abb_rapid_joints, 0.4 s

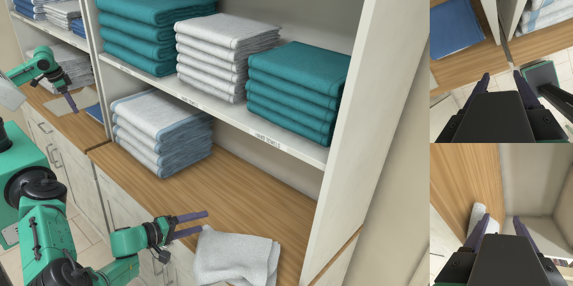R joints 72 110 -127 136 -57 -52 50, 414 -340 82, 95 -21 -23, 18 -21 96, 54. L joints 102 96 -76 117 99 -98 7, 398 412 184, 24 -7 -97, -26 -96 1, 55. Torso joints 680. Camera -37 -865 810, 58 60 -55, 72 -69 0
T_ROB_R: MoveAbsJ [72.2,110.4,-127.1,135.9,-56.8,-51.8,50.1], vmax, fine, tool0;
T_ROB_R: g_MoveTo 54.0;
T_ROB_L: MoveAbsJ [101.6,96.3,-76.4,116.8,99.2,-98.2,6.9], vmax, fine, tool0;
T_ROB_L: g_MoveTo 55.0;
Set_torso [680.3];

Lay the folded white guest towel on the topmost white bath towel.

T_ROB_R: MoveAbsJ [57.8,101.2,-129.4,128.8,-74.7,-72.9,57.3], vmax, fine, tool0;
T_ROB_R: g_MoveTo 75.8;
T_ROB_L: MoveAbsJ [101.5,96.4,-76.5,116.9,99.1,-98.0,6.9], vmax, fine, tool0;
Set_torso [681.3];
